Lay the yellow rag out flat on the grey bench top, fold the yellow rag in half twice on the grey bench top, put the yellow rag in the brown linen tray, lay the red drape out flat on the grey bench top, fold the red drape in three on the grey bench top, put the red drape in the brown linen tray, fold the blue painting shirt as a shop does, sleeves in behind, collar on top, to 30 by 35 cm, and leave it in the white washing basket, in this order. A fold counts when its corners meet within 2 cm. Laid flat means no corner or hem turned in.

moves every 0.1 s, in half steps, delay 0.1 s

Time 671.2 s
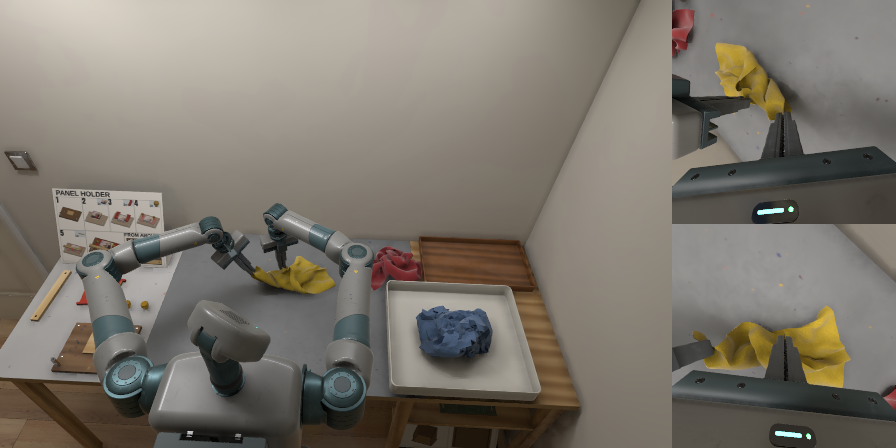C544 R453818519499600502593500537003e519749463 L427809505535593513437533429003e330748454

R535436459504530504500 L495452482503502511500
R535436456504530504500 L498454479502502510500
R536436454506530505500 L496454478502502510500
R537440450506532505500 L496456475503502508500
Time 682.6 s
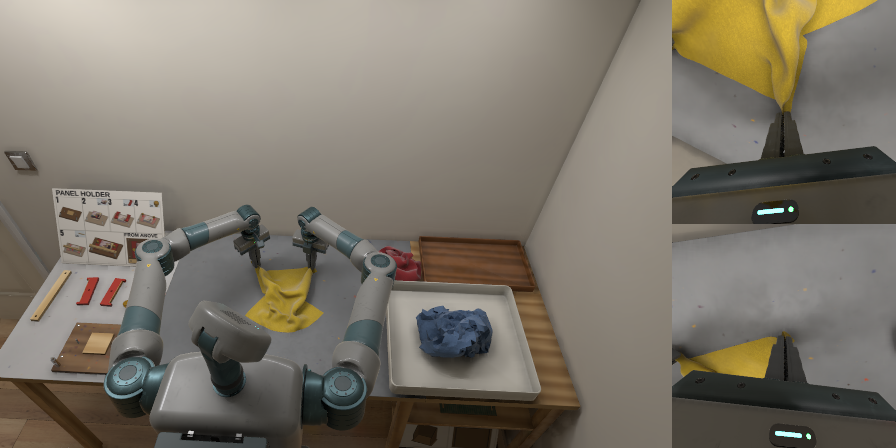C544 R481827529500600504595501470003e535754460 L426828531500600504424503435003e366750468

R501488558503500500500 L503486562503508500500
R499510561497500500500 L503510562496508502500
R500526557492500500500 L504528555493506502500
R499528540492500500500 L502532540492504500500
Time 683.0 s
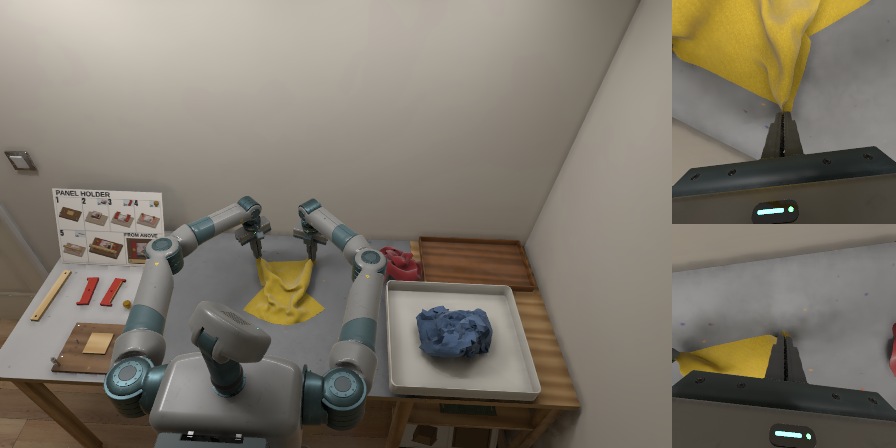C544 R481828539500600503595501470003e524754462 L427828541500600503421502438003e377751470

R501522523493500499500 L500526524494502500500
R500512508 L499514510497502500500
hold
hold
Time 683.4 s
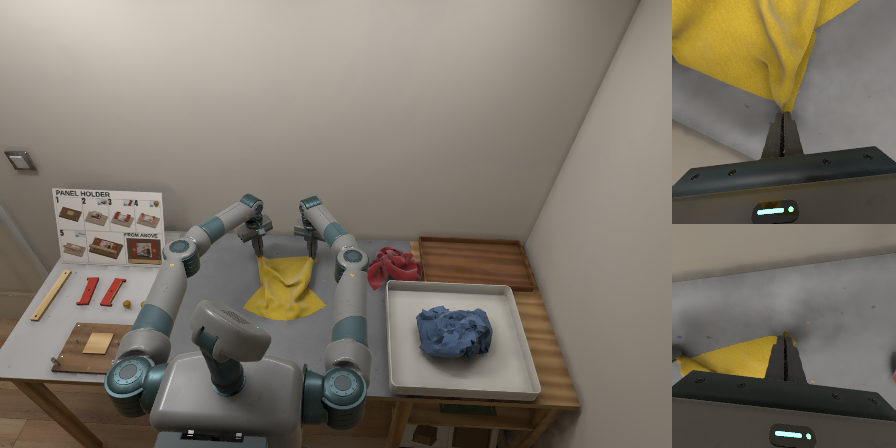C544 R481831542500600500595500470003e515755463 L427832545501600500421501439003e384753470

hold
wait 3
L498498496
R500498494 L497498494
hold
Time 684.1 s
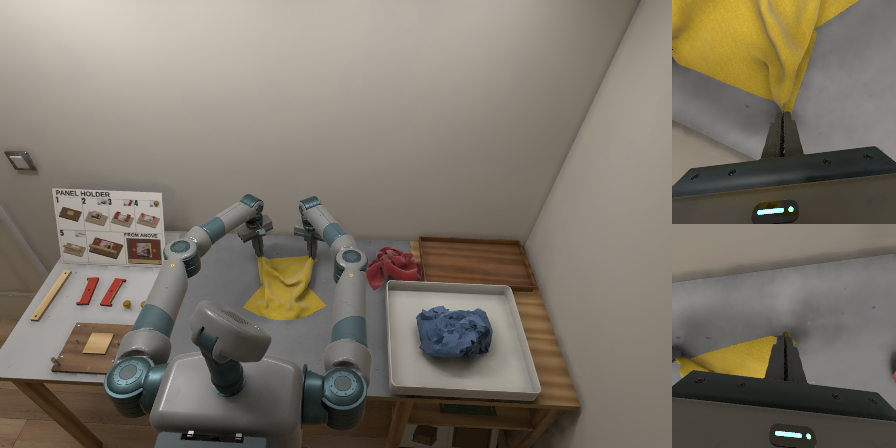C544 R481831542500600500595500470003e514755463 L427832545500600501421501439003e385753470

hold
hold
R503502494500496500500 L498500496499504501500
R504506496499494501500 L498504496499510501500
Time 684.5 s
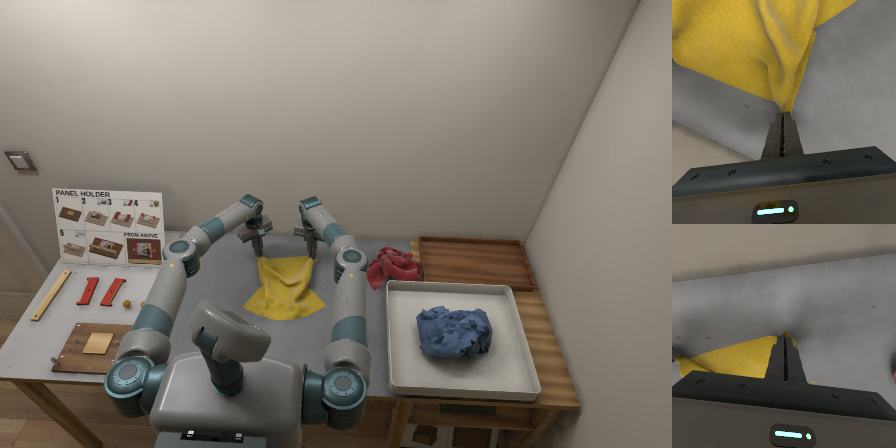C544 R481831542500600500595500470003e515755463 L427832545500600501420501439003e385753470

R504512496499492501500 L500506494499514501500
R503512497500492500500 L500506494500514500500
R501510496 L500504494500510500500
hold
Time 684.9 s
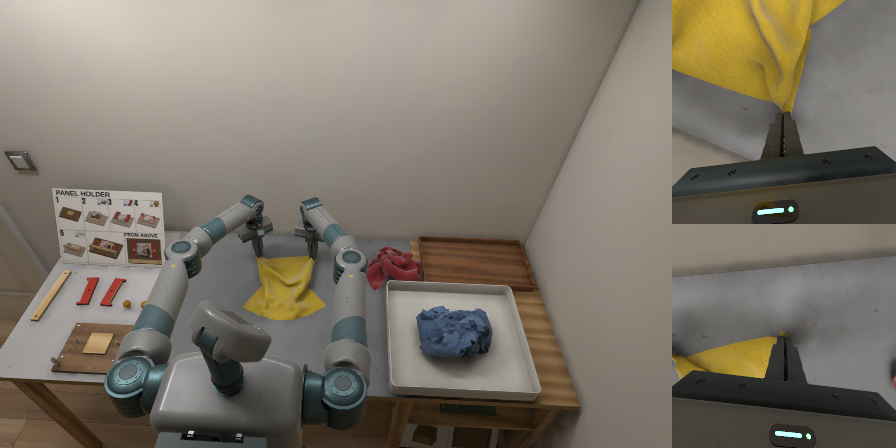C544 R482833542500600499596500474003e514756463 L427833545500600500417500445003e385754470

hold
hold
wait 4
L500500497
hold
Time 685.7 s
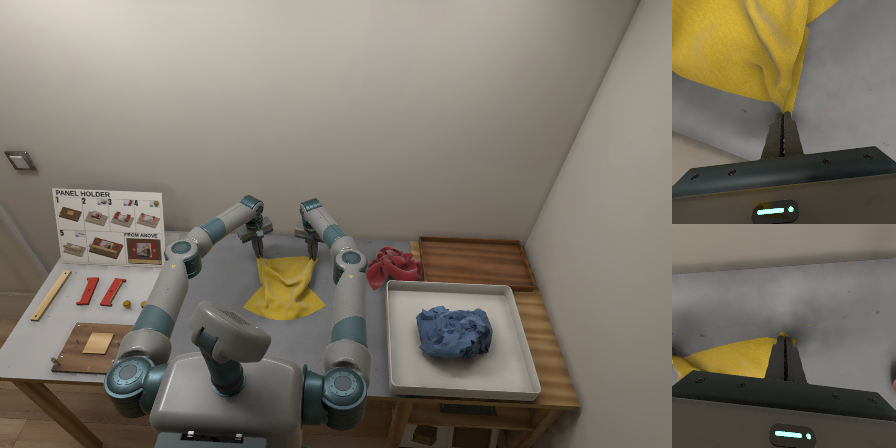C544 R482833542500600500597500475003e514756463 L427833544500600500416500446003e386754470

R501502496
L498500496
hold
hold
R501500496500500500540 L500500497500500500540
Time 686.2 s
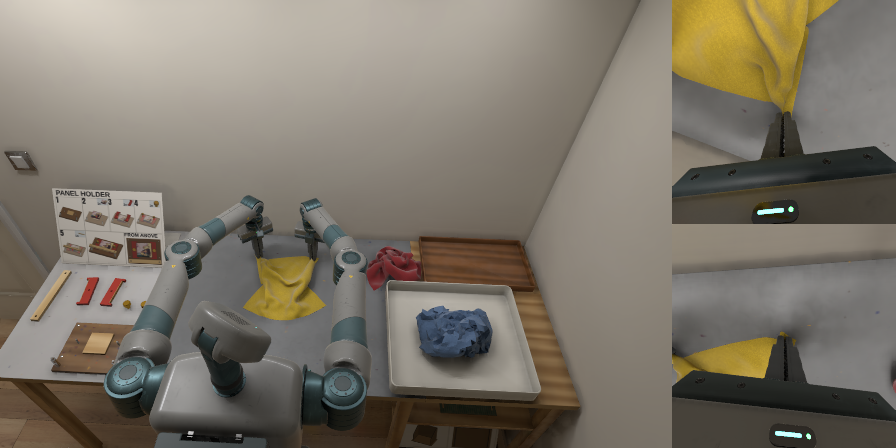C544 R482833542500600500597500475003e514756463 L427833544500600500416500446003e386754470

R501500496500500500540 L497500497500500500540
R504500496500500500522 L497500497500500500521
R507500495 L491500498
R511500497 L486500498
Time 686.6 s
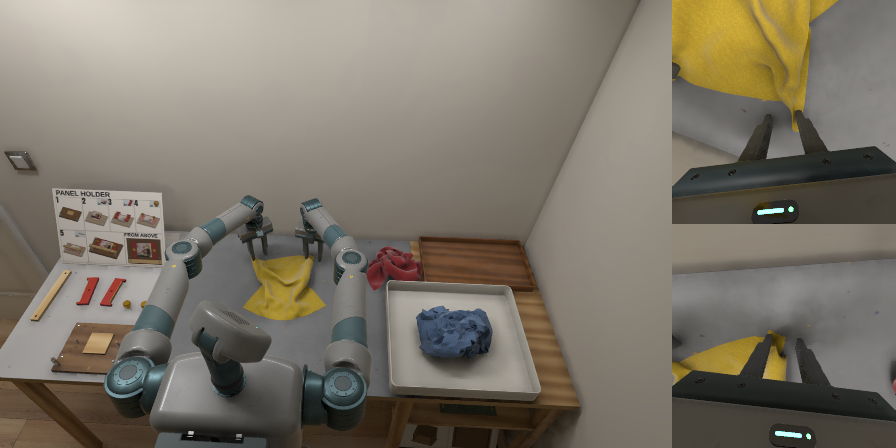C544 R482833542500600500597500475045e515756463 L426833545500600500416500446044e386754470

R517502496 L482500499
R521500498500500500500 L480500501
R523500499 L480500501
R524502497 L480500501
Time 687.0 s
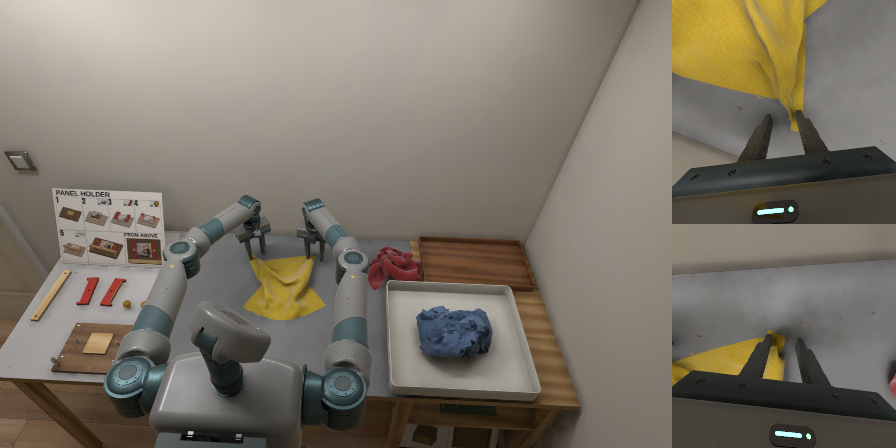C544 R484833542500600500597500475045e516756463 L424833545500600499416500446044e384754470

R521502498 L482500499
R517500496 L484500499
R514500496 L489500498
L494500497
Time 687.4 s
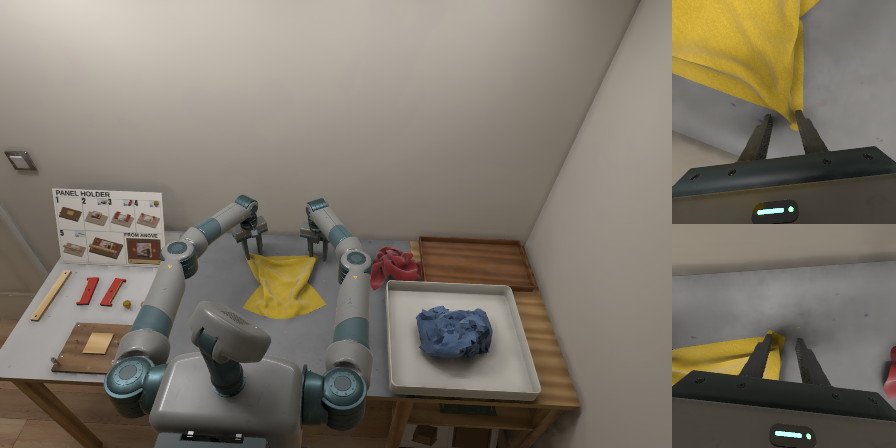C544 R487833542499600500597501475045e518756463 L421834545500600499416500446044e383754470

hold
R504502496
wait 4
R503486494 L498484496500502500500
R504468493 L495466493501506499500
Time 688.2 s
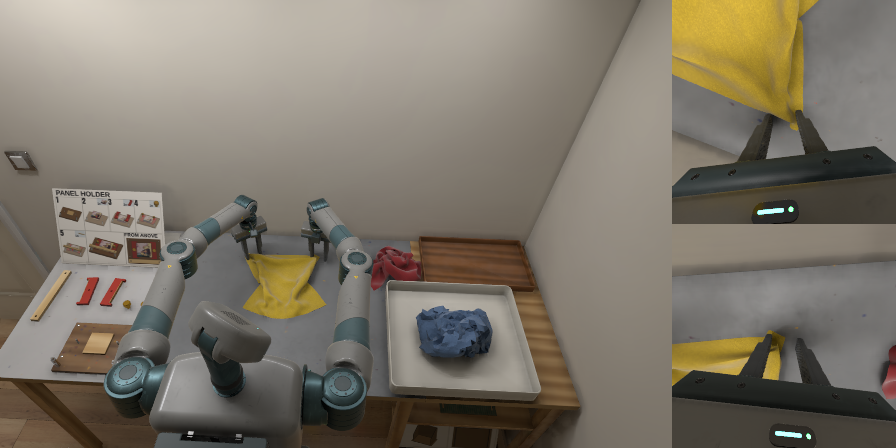C544 R487833543499600500597501475045e519756463 L421834545500600500416500446044e382754470

R509440487 L491438489501510499500
R515416478 L485416481501514499500
R524406465500502500500 L480408471501516499500
R536408457500504500500 L476412462500516500500
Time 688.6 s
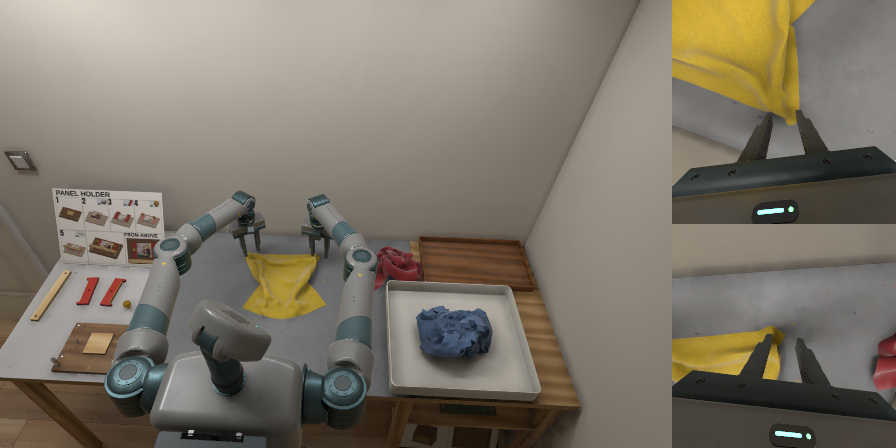C544 R489824541500600500597500475044e526750462 L419824544500600500413500451044e374748470

R549416450499506499500 L470420456499516499500
R558424445499508499500 L464428451499516499500
R562432438497510500500 L459436447499514499500
R566436433499510501500 L456444444499514501500
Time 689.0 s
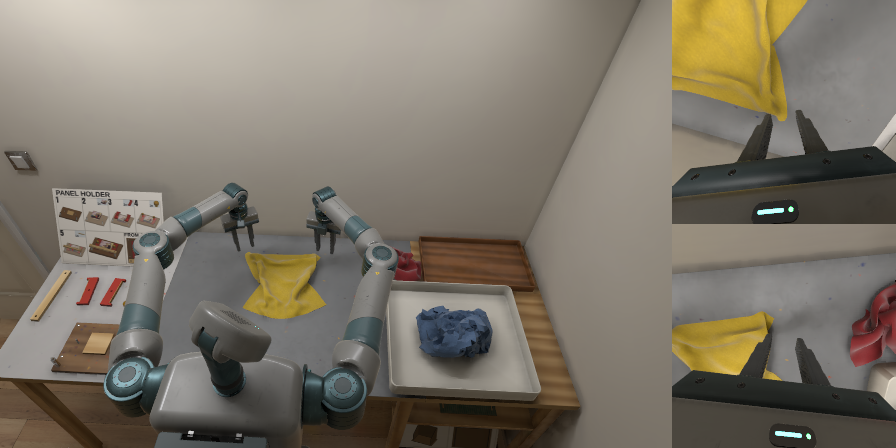C544 R495812534501600500596499472044e538745460 L415813539501600501409501458044e364742468

R569446427499510501500 L453454439499512501500
R574454427499510501500 L452462437499512501500
R574462424497510500500 L449470434499512499500
R570470423497510500500 L449478437499510499500
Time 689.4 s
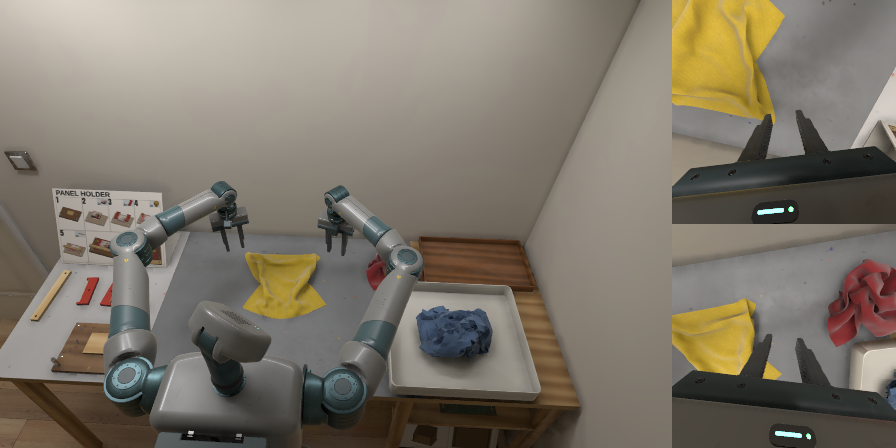C544 R508802522500600501594500466044e559741451 L407804528500600501406500466044e348737463

R556480435497508500500 L455484448499508499500
R542486451499506499500 L468490460
R526492472 L482496475497504500500
hold
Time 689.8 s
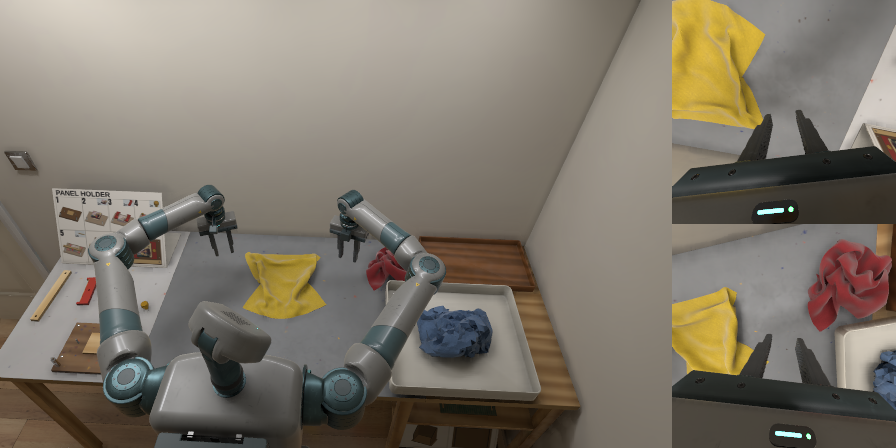C544 R516799513500600500593500462044e567740445 L400802521501600501405501470044e340737460

hold
L497498497
hold
R500498497
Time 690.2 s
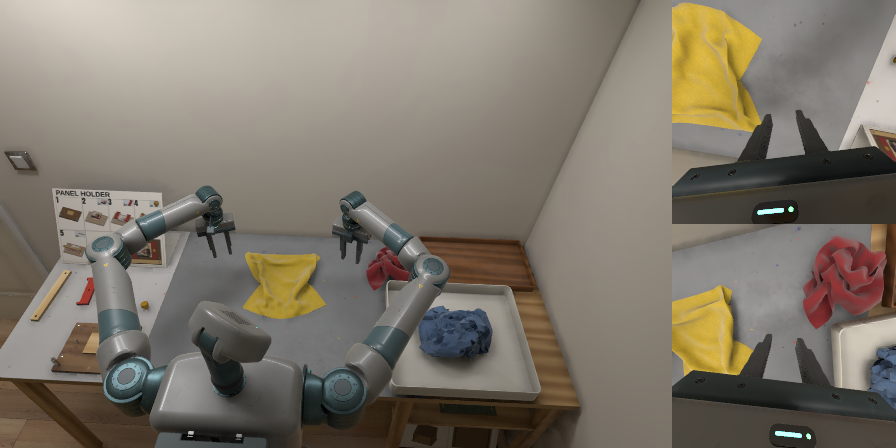C544 R517799512501600500592499462044e569740444 L399802520500600500404500471044e338737459

hold
hold
R500500500
hold
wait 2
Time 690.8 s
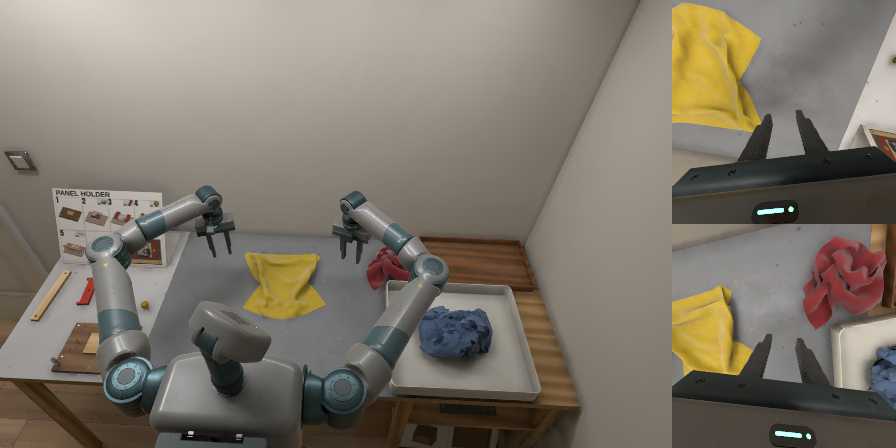C544 R518799512501600500592499462044e569740444 L399802520500600500404500471044e338737459

R490500493501506501506 L509500490500494500506
R477500487501512501500 L520502481500486500500
R458504478501520501500 L537506466501474501500
R443510473500528500500 L547512454501464501500
R433520469500532500500 L557518446500456500500
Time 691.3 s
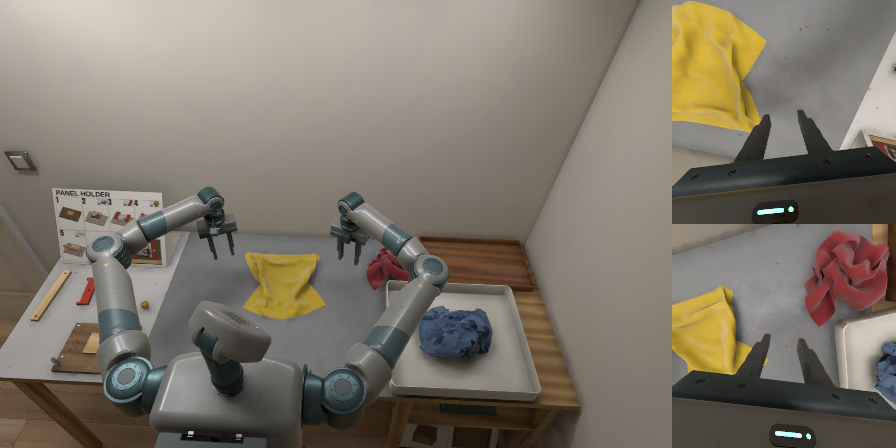C544 R514800510500600500589500455050e568741445 L403803517500600500407500462050e339737459

R429528468499534501500 L560524443500454500500
R429538468500534503500 L560532446500452500500
R431544469500532503500 L557538449500454500500e520516510
R433554469501530501500 L556546451500454500500
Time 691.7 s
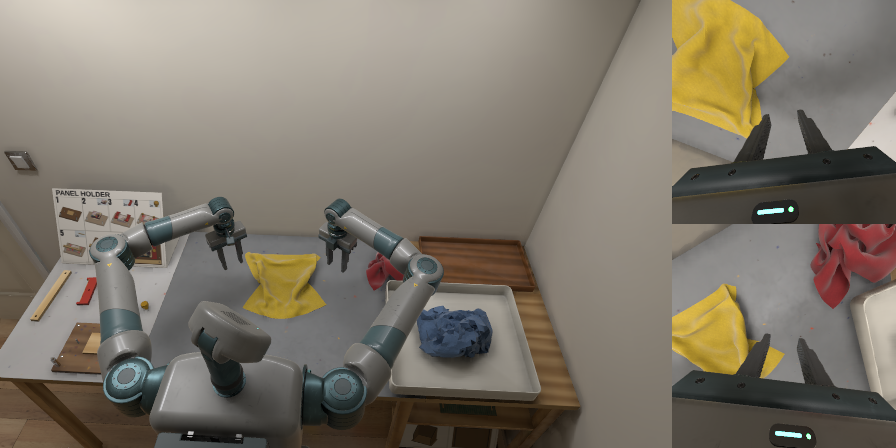C544 R502805505500600500579500439050e564744447 L412807508499600500420500440050e342739461

R433560466500528500500 L554552452501454499500
R433570466500528500500 L553562454500452497500
R435576468500526500500 L552570458499454499500
R442586474501524501500 L552582461499456499500
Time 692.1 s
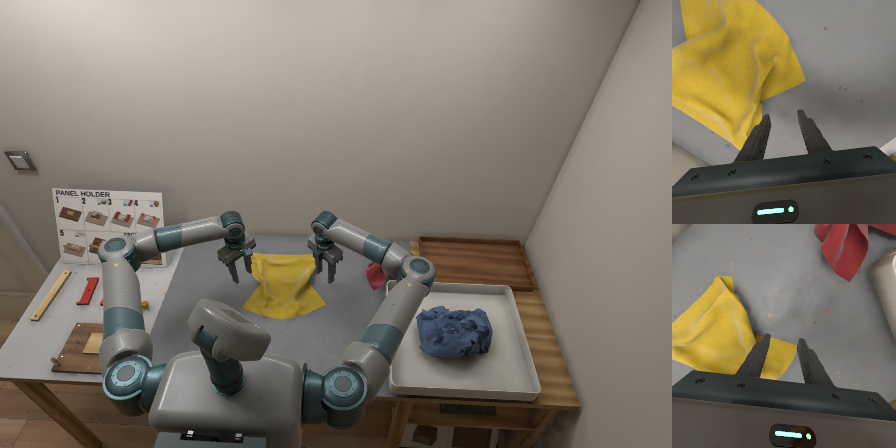C544 R491815500500600500568500427050e559749450 L421816501500600500439500421050e346744462

R452594481501520501500 L545592465500460500500
R467584486500514503500 L534582471501470499500
R478562491 L522562482501480499500
R487534494500504500500 L509534490
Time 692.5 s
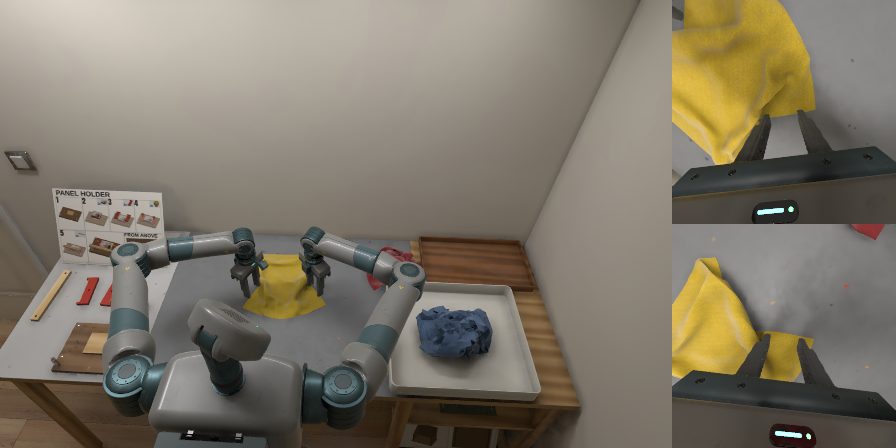C544 R485828498500600500560500420050e556756451 L427829496500600500455500410050e350751464

L505514494
R497504497 L501504496500498500500
hold
hold
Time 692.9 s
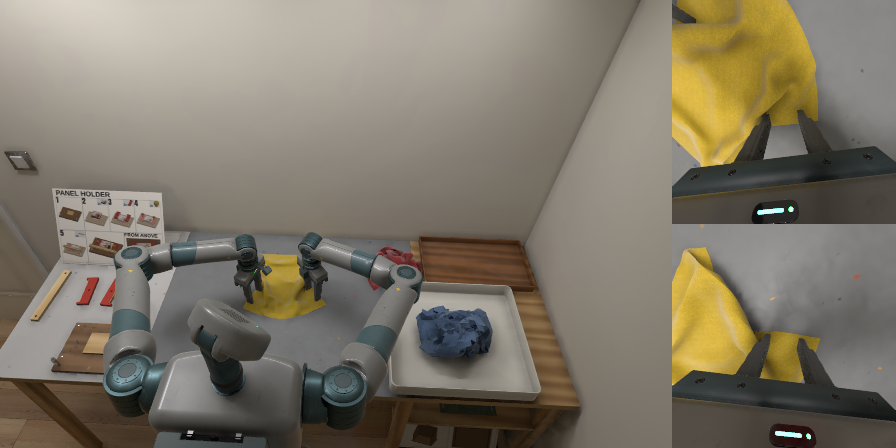C544 R483833497500600500559500419050e555759451 L429833495500600500460500408050e350754463

hold
R500500497
hold
R500502497 L500500500
R501502499 L500502500
R501504499
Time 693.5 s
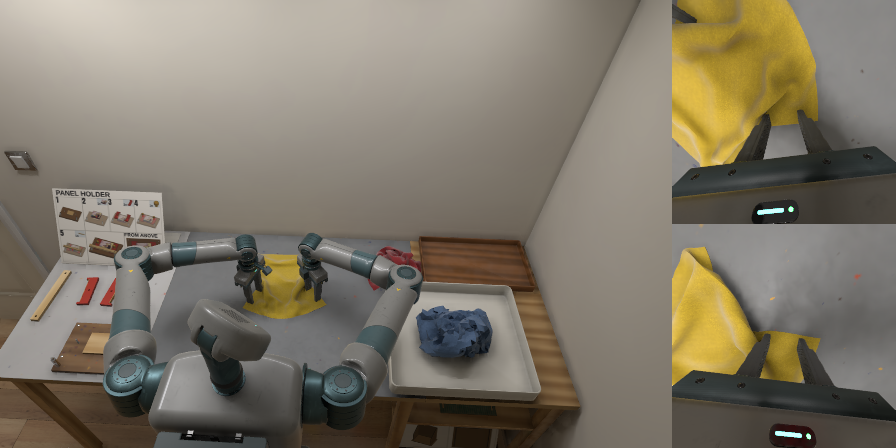C544 R483833497500600500559500419050e555759451 L429834495500600500460500408050e350754463

L500504497
hold
R499502499
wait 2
R500502497501502501500 L499504499500498500500
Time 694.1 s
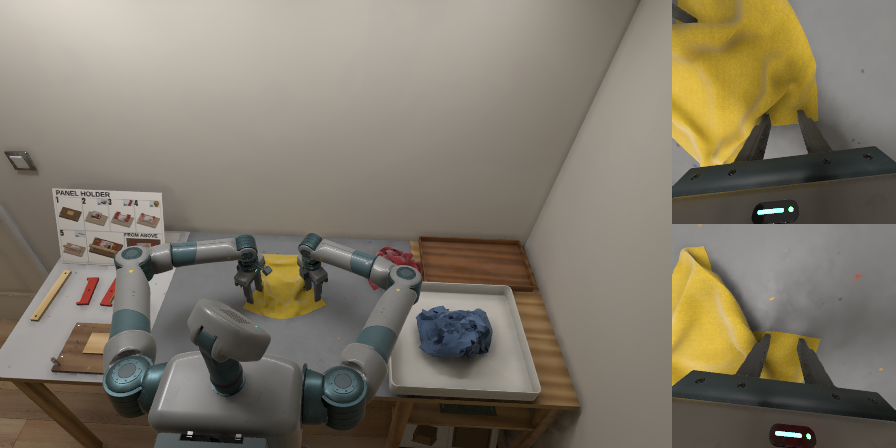C544 R483834497500600500559500419050e554759451 L429834495500600500460500408050e351754463

R503502497501508501500 L496502499500496500500
R504502496500516500500 L491502498500492500500
R504502493500524500500 L489502498500488500500
R504502490500530500500 L484502497500484500500
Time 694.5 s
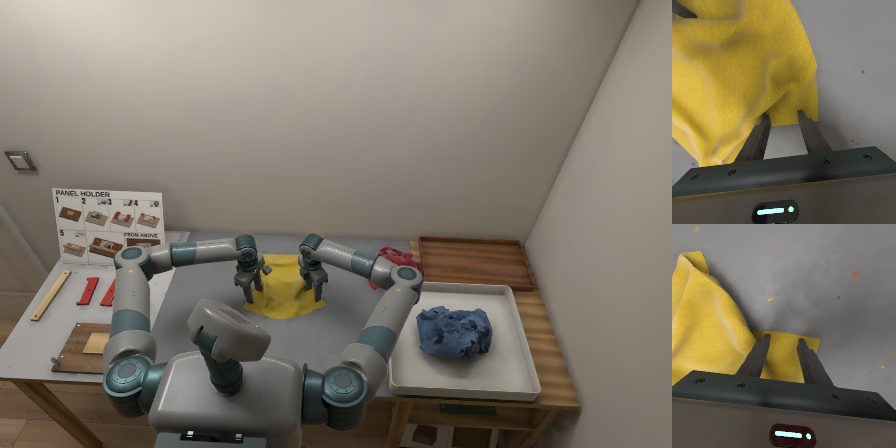C544 R484833497500600500553500415050e555760451 L428834495500600500463500407050e350754463

R505500488500534500500 L481502497500482500500
R505502488499534501500 L480502495500480500500
R505502486499536501500 L478502494500480500500
R503502484500536500500 L480502492500480500500
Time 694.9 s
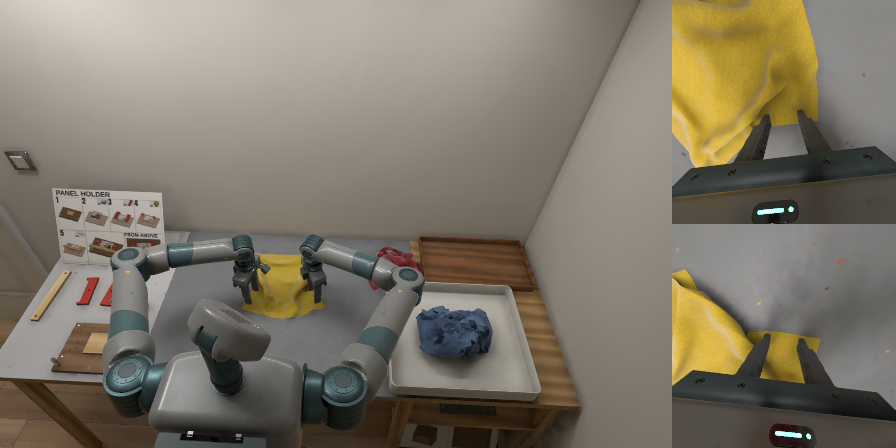C544 R484833496500600500536500407050e556760450 L425834495500600500473500404050e347754462

R505500483500536500500 L480502490500480500500
R505502480500536500500 L480502490500480500500
R506502478500536500500 L480502487500480500500
R506502473500536500500 L479502484500480500500
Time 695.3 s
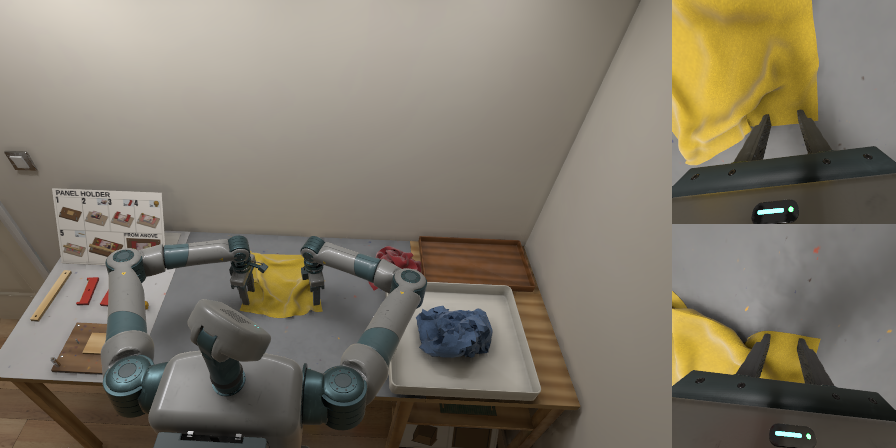C544 R485833493500600500517500401050e558761449 L422834493501600500483500401050e344754461

R507502469500534500500 L478502480499482501500
R507502463500530500500 L479502476499484501500
R507502460500524500500 L480502474499486501500
R504502457500518500500 L483502471500490500500
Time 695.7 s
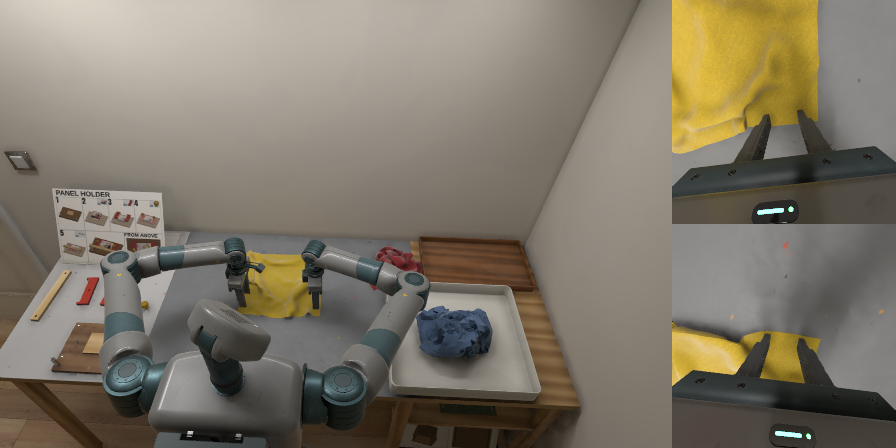C544 R486833488500600501500501400050e561762447 L419834490500600500493500400050e341755459

R502502456 L487502467
R502502456 L488502462
R502502456 L491504459
R501502457 L494504456
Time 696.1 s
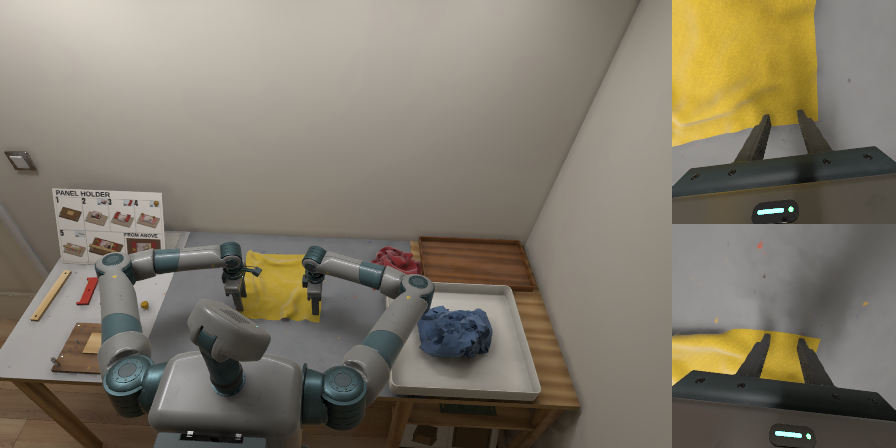C544 R487833482500600501496501400050e564763445 L417834485500600500495500400050e337755458

R501502457 L495502455
R500502462 L494504459
R499502469 L496504466
R498502479 L496502478
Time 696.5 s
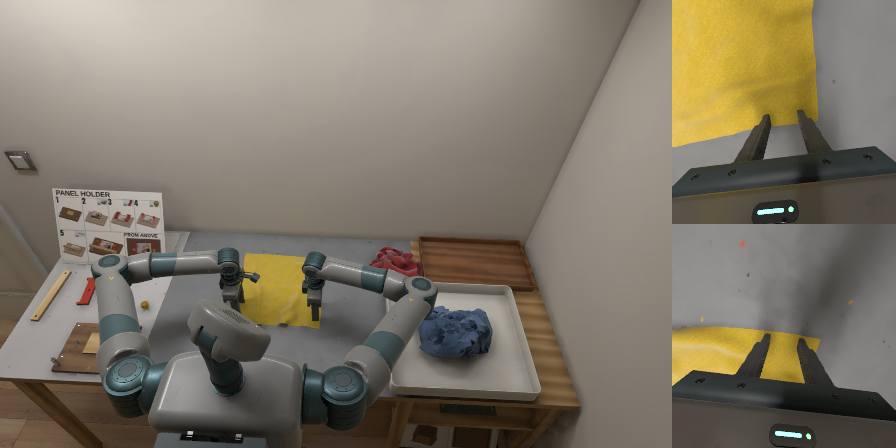C544 R487833476500600501496501400050e565764444 L417834479500600500495501400050e335755456

hold
R501502493
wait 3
R501496499 L500496497
R501488499500498500500 L500488497
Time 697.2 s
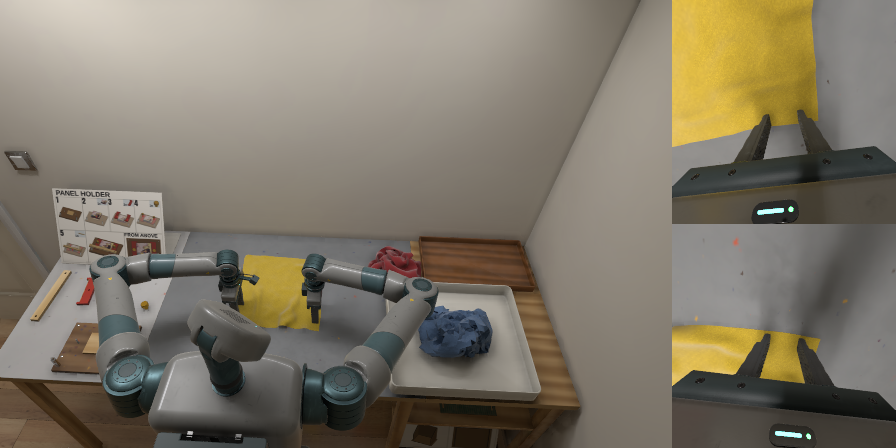C544 R486833475500600500496500400050e566764444 L416834478500600500495500400050e335756456

R501474501500496500500 L501474496
R500462503500496500500 L503462494
R500462503500496500500 L503462494500500503500
R499470501 L501472496
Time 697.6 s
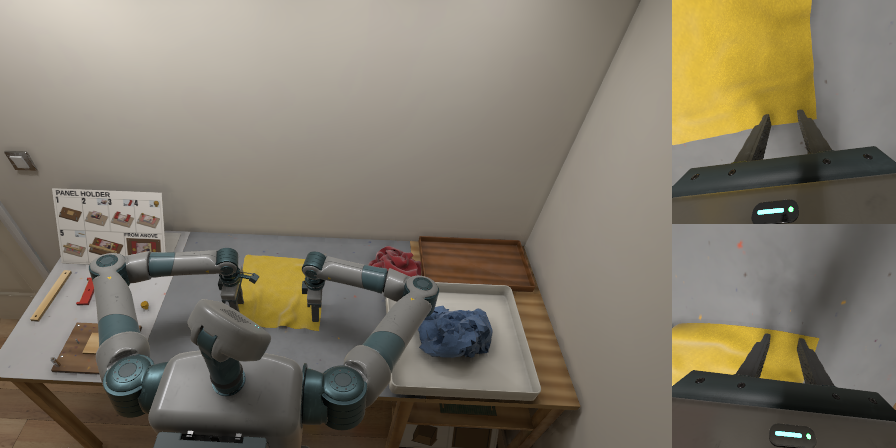C544 R487831475500600500497500400050e566762444 L417831478500600500495500400050e335754456

hold
L500492497500500500500
hold
hold
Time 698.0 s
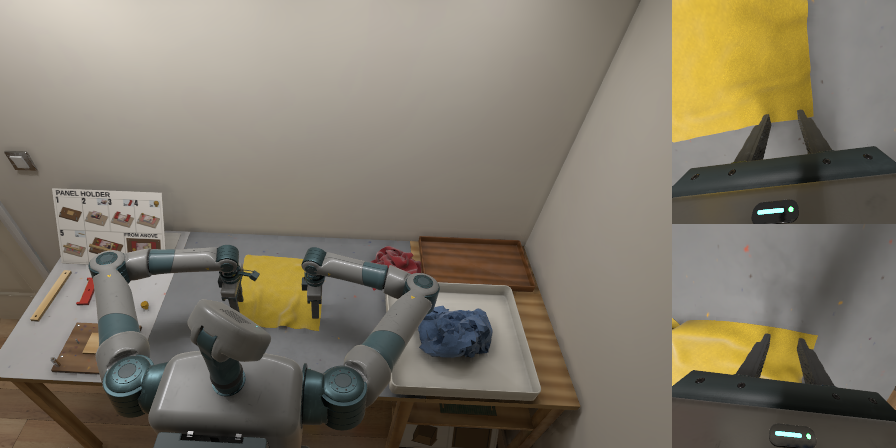C544 R486827476500600500498500400050e566760444 L417827478499600500495500400050e335752457

hold
R501494517500494500460 L500496497
R502490537500486500460 L500494494
R502484566500478500467 L500488492
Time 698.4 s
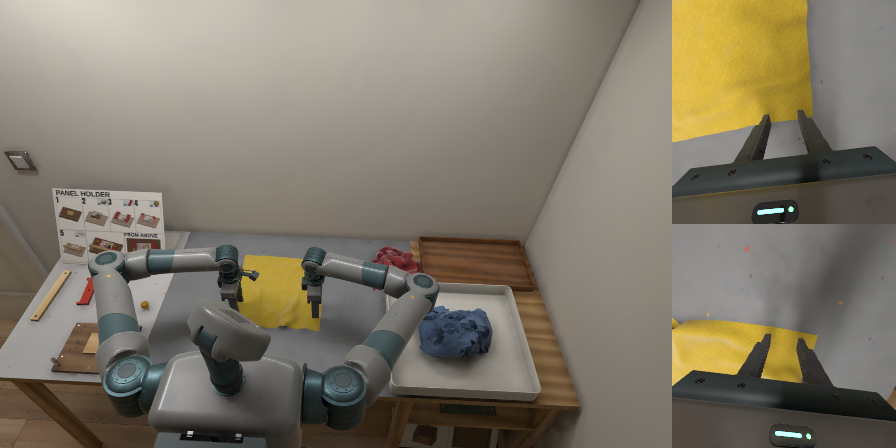C544 R487827476500600500499500400033e565760445 L417827477499600500495500400050e335752457

R503480589500470500500 L497484489
R505478605500464500500 L496478486
R508480610501460499500 L495476485
R507482612501458499500 L494472483
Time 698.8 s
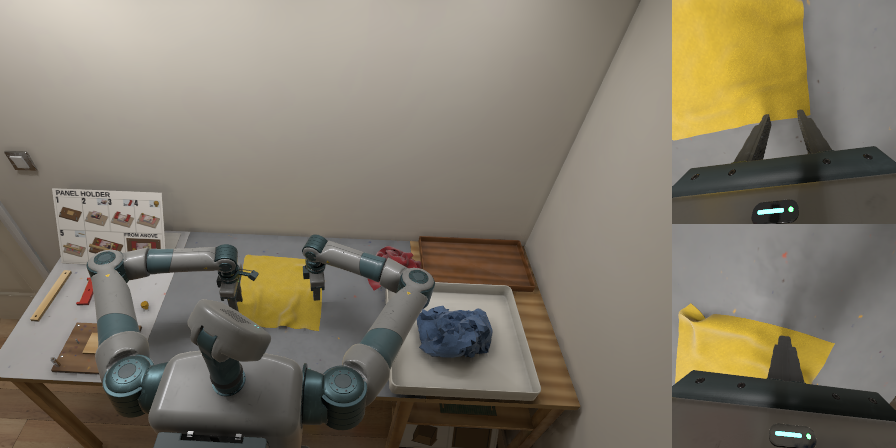C544 R487824491500600499517499401000e560756449 L416824476499600500495500400050e334750456

R506484616501458499500 L493470480
R504486617503456500500 L492466479
R506490616503456500500 L491464481499500499500
R507496612503454500500 L488460481
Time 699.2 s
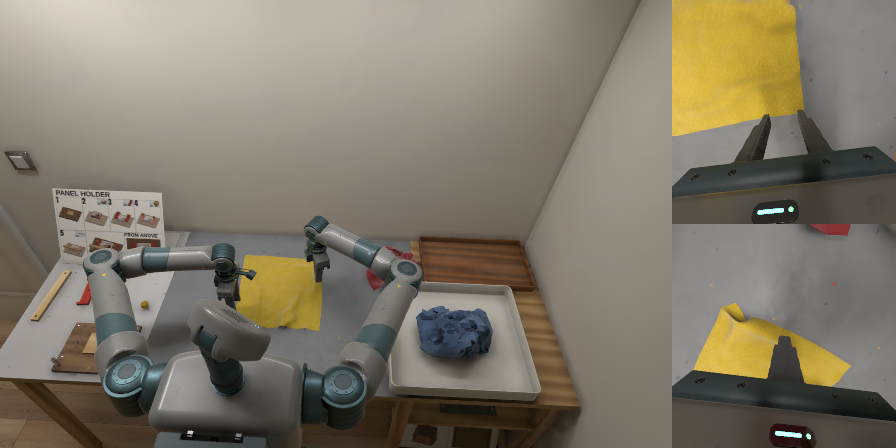C544 R488822510500600499540499408000e550754454 L415820473500600500495500400050e332748456

R506502606503456500500 L485456478
R503530592503460500500 L482454478
R501558576503466500500 L481456480
R501568552503474500500 L484466482500500500500
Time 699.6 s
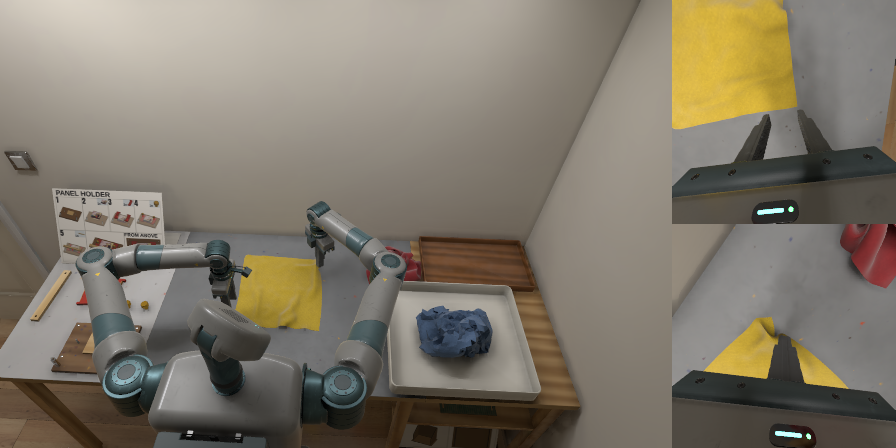C544 R489824527500600499560499420000e537754459 L413813470500600500495500400050e329744454

R502556537503484500500 L488476486
R502534518
R502516507503496500500 L497492494
hold
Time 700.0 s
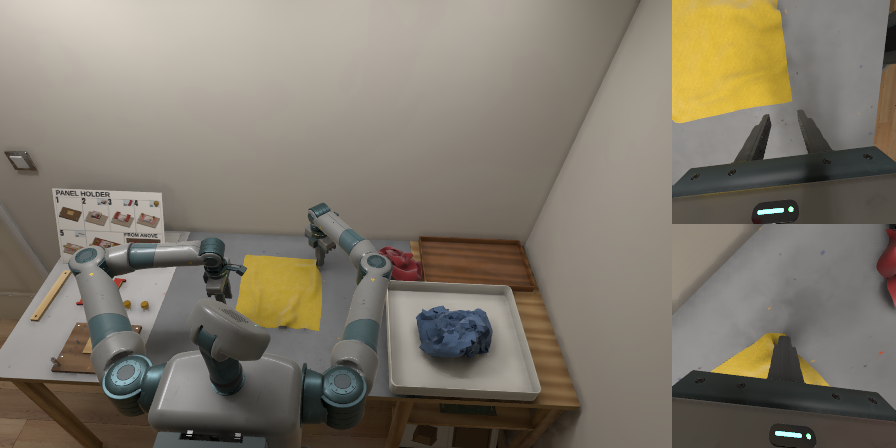C544 R489833533500600499567499426000e532757460 L411809468500600500495500400050e327743453

R501500499
R501498499501500499500
hold
R500498497
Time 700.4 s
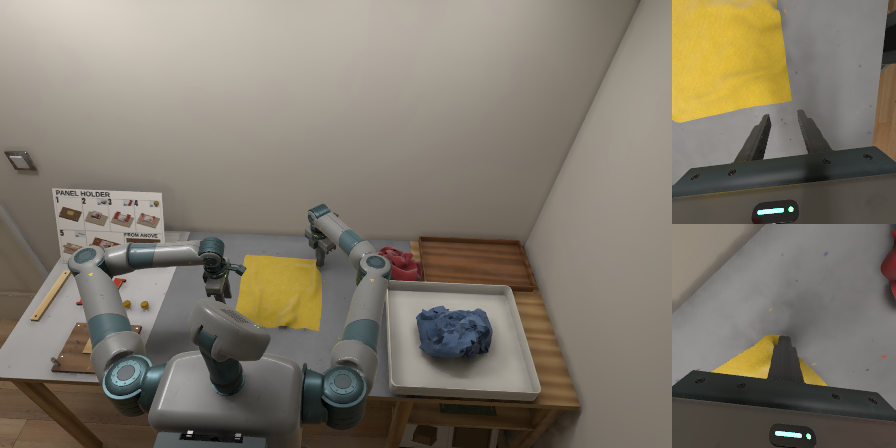C544 R489833533500600500568500427000e532757460 L410809468500600500495500400050e327743452

L503498497
hold
hold
hold
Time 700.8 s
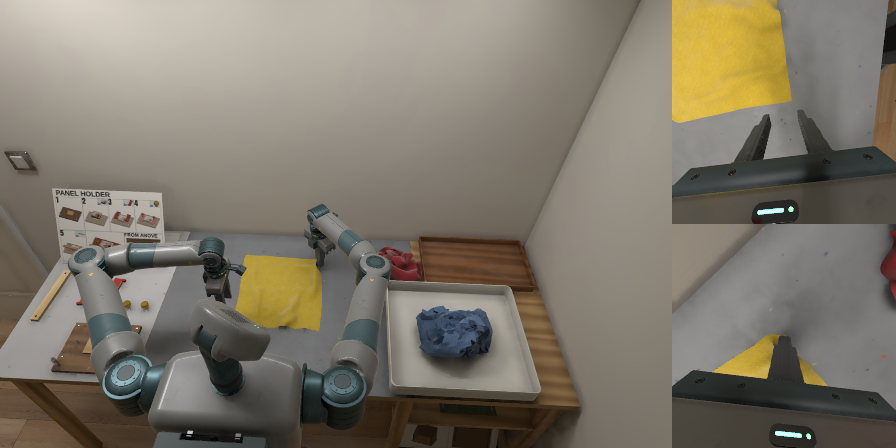C544 R489833533501600500568499427000e532757460 L411809468500600500495500400050e327743453

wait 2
R501500499
R501502499
R500504497
R500504497
hold
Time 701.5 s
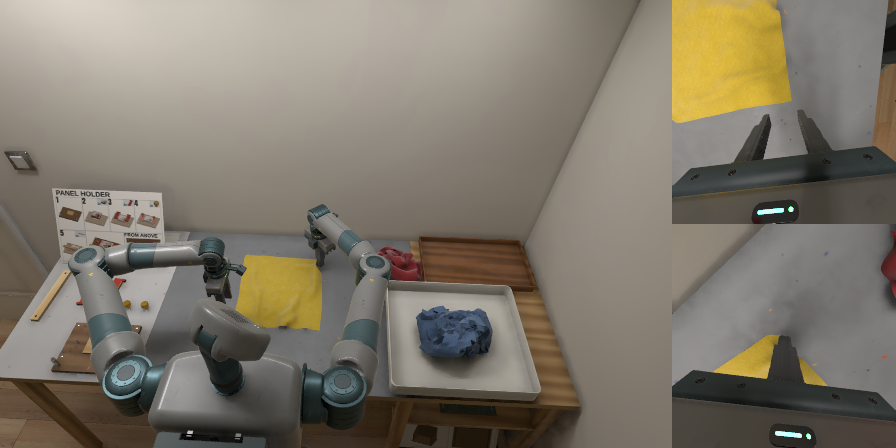C544 R489833534501600500568500426000e532757460 L411809468500600500495500400050e327742453

R500504497
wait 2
R501504499500498500500
R501502501500492500500
R502502504500486500500
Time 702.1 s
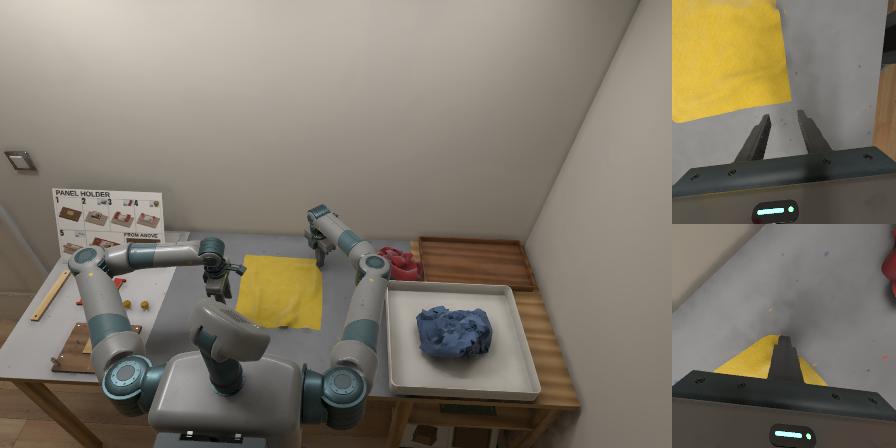C544 R489834534500600500569500427000e531757460 L411809468500600500495500400050e327743453

R502502510500478500500
R504502514500472500500
R504502517500468500500
R502502518500468500500
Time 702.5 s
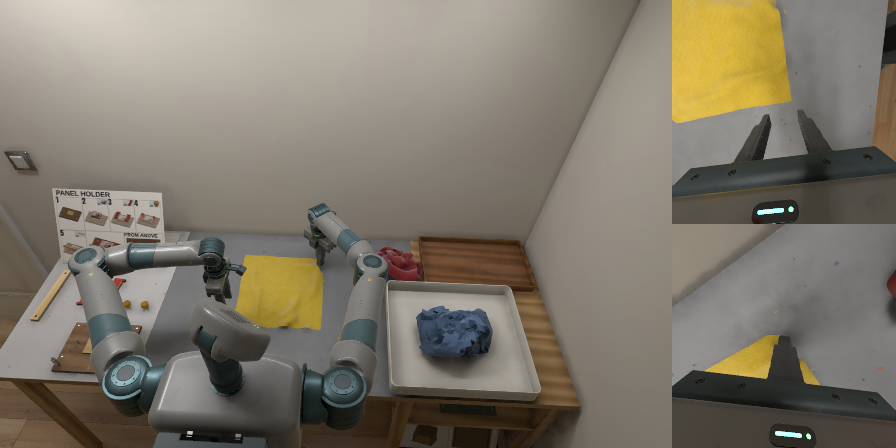C544 R489834536500600500578499437000e529757461 L411809468500600500495500400050e327743453

R502502518500468500500
R502502515500472500500
R502502510501478499500
R503502506501484499500
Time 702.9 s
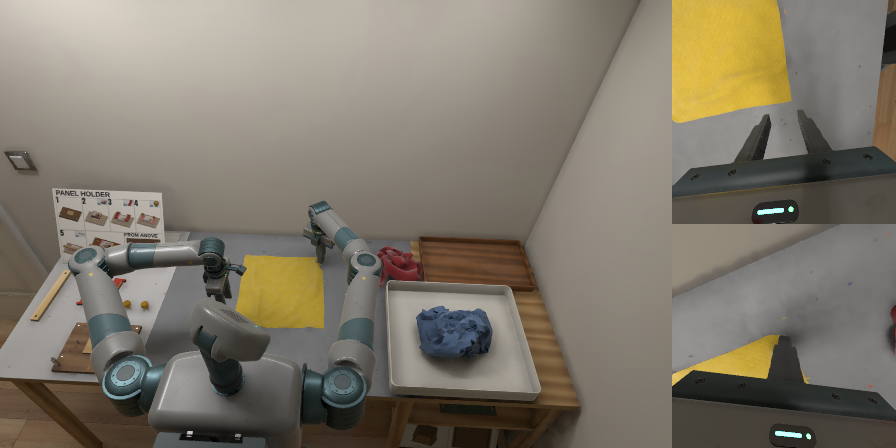C544 R489834539500600499586499449000e525757462 L411809468500600500495500400050e327743453

hold
hold
hold
R500502497
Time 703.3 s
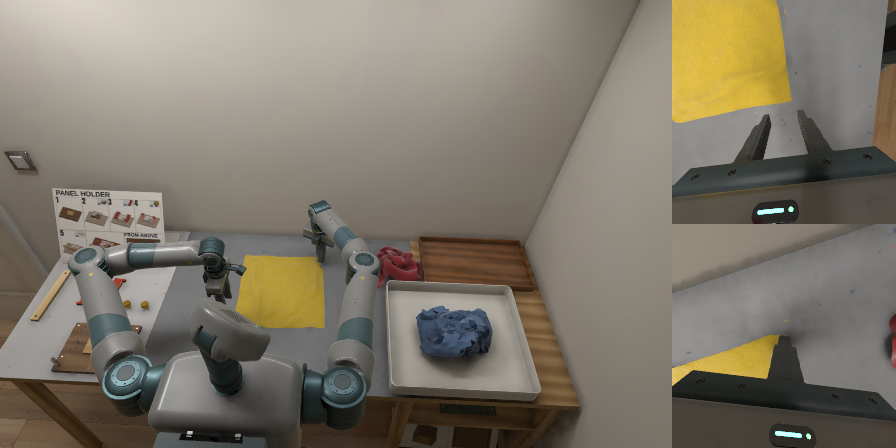C544 R490833539501600500589499454000e524756462 L411809468500600500495500400050e327743453

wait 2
R501502499500496500500
R501502501500492500500
R503502506500484500500
R505502507500478500500
R506502508500474500500
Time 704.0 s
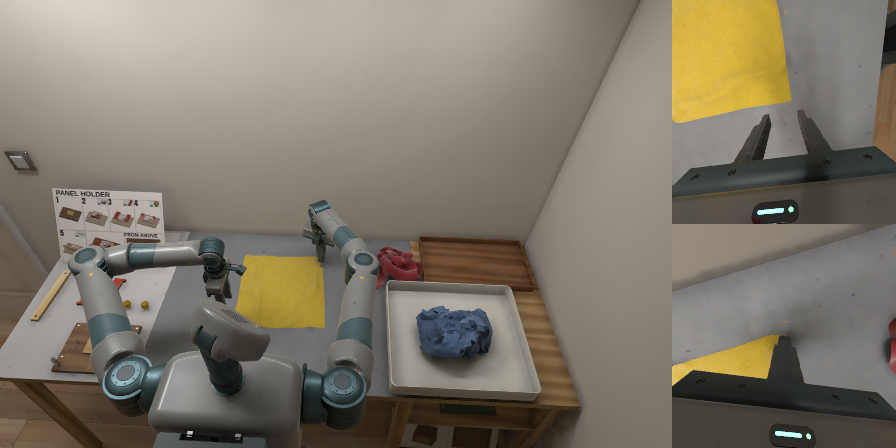C544 R490834540501600499591499458000e523756462 L411809468500600500495500400050e327743453

R506502508500474500500
R505502507501478501500
R504502504501484501500
hold
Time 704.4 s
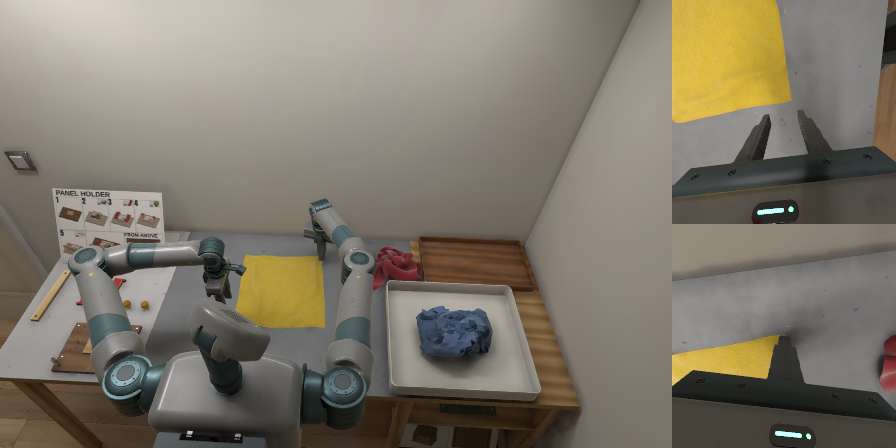C544 R490834542500600499596499470000e520756462 L411809468500600500495500400050e327743453

hold
hold
hold
R501492496
R501486496
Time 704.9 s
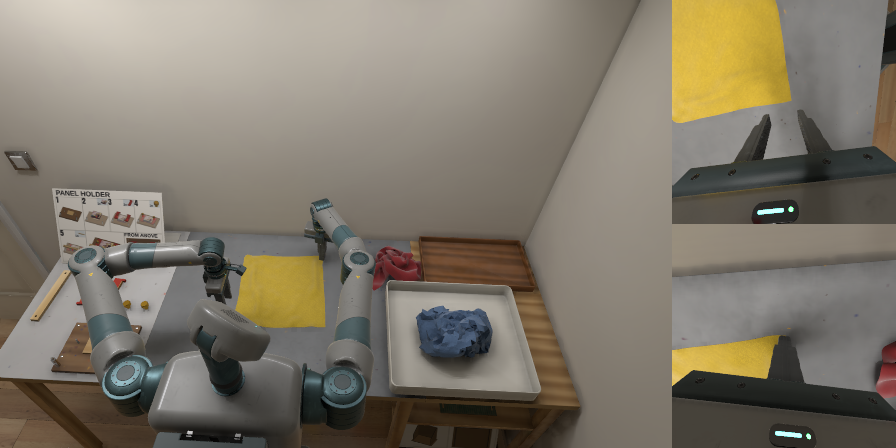C544 R491834542500600500597500474000e520756462 L411809468500600500495500400050e327743453

R501472493501502499500
R501462490501504499500
R502462489
R502470491500504500500
